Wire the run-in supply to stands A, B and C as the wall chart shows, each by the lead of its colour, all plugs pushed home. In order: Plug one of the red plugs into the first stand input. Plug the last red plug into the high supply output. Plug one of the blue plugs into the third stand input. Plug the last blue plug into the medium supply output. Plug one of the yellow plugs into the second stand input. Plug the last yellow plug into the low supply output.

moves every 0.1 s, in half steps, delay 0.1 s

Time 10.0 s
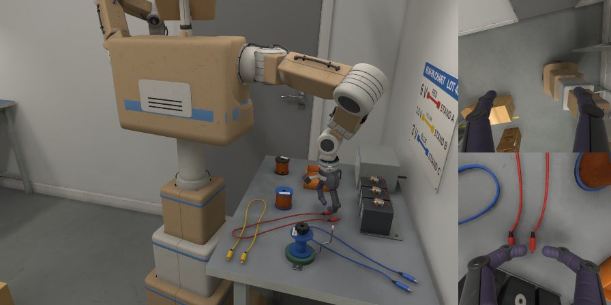C523 R578649477506600504478498597022t500481630i500519631e573542433 L417573636502600500589498455126t500575646i500426647e381483597

R506514497498498498500e548476537
R497508508500498498500e583454576
R485512518502500502500e573474574
R488512517e539498543
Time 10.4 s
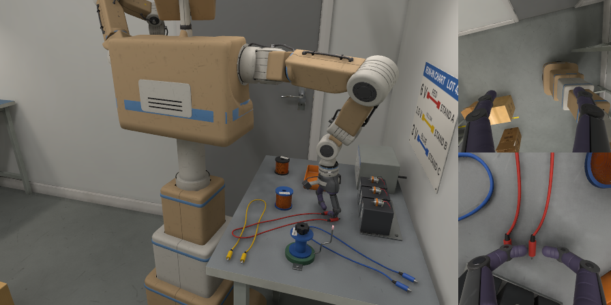C523 R578652478507600503477499597022t500481630i500519631e583539441 L417573636502600501589498455126t500575646i500426647e381483597

R493508507
R496502499
hold
hold
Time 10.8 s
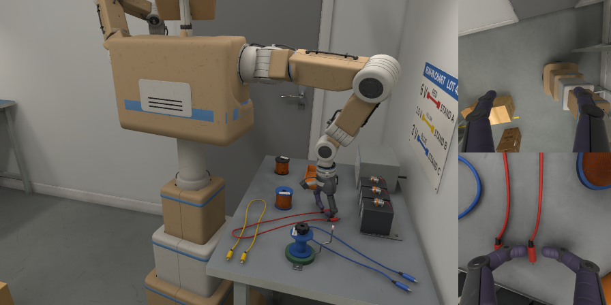C523 R577654480506600504477498597020t500481629i500518630e587539447 L416573636502600501589498455126t500575646i500426647e380483597

Rt500504501i500496501
R498498500
Rt500504501i500496501
Rt500503500i500496500
